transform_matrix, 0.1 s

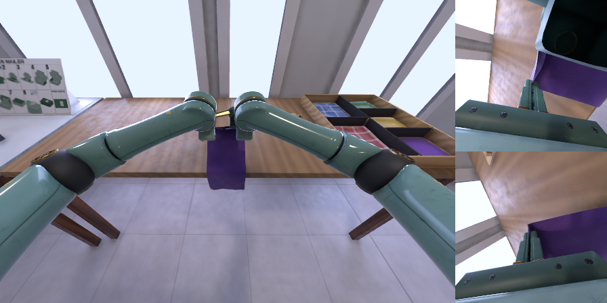R 702 -48 132, 73 4 -69, -69 3 -73, 2. L 699 61 133, 73 -3 -69, -69 -4 -72, 2. Base. Head 0 42. Camera 219 0 448, 74 0 -67, 0 -100 0
right matrix: 0.009 -0.688 0.726 0.702 -0.999 0.027 0.038 -0.048 -0.046 -0.726 -0.687 0.132; gripper: 0.002
left matrix: 0.011 -0.688 0.726 0.699 -0.999 -0.043 -0.026 0.061 0.050 -0.725 -0.687 0.133; gripper: 0.002
base: 0.000 0.000 0.000
head: 0.000 0.732

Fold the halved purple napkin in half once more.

right matrix: 0.011 -0.663 0.749 0.729 -0.998 0.033 0.044 -0.048 -0.054 -0.748 -0.661 0.130; gripper: 0.000
left matrix: 0.009 -0.662 0.750 0.727 -0.998 -0.047 -0.030 0.061 0.055 -0.748 -0.661 0.131; gripper: 0.000
head: 0.002 0.733
